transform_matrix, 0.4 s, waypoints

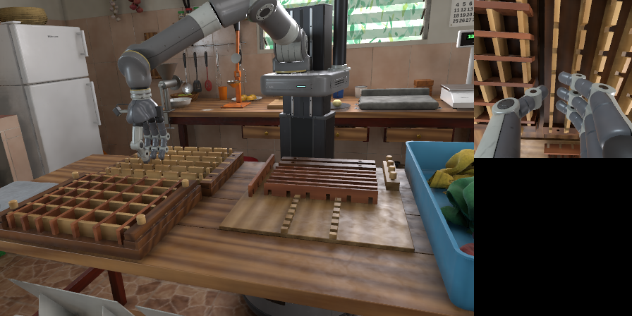R 670 -196 120, 0 0 -100, -96 -27 0, 15, tips 0 -21 176, 30 18 178, 0 17 178, -30 18 178. Base. Camera 1355 626 418, -78 -55 -30, -56 82 -6
matrix: 0.269 -0.963 -0.001 0.670 -0.963 -0.269 -0.001 -0.196 0.001 0.001 -1.000 0.120; gripper: 0.015; thumb: 0.000 -0.021 0.176; index: 0.030 0.018 0.178; middle: 0.000 0.017 0.178; ring: -0.030 0.018 0.178
base: 0.000 0.000 0.000

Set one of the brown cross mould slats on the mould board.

matrix: 0.269 -0.963 -0.001 0.670 -0.963 -0.269 -0.001 -0.196 0.001 0.002 -1.000 0.120; gripper: 0.111; thumb: 0.000 -0.076 0.181; index: 0.030 0.099 0.174; middle: 0.000 0.073 0.182; ring: -0.030 0.099 0.174
